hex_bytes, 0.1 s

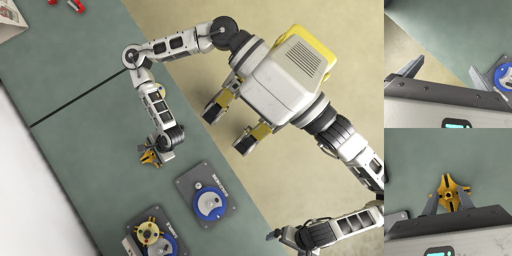R -144 1079 37, -43 87 -24, -49 0 87, 45. L 329 992 -279, -20 90 -40, -89 0 45, 110. Base. Camera 1115, 1 99 13, 100 -1 0

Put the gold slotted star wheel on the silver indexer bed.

800800800800800800F37800800800800800800000800800800
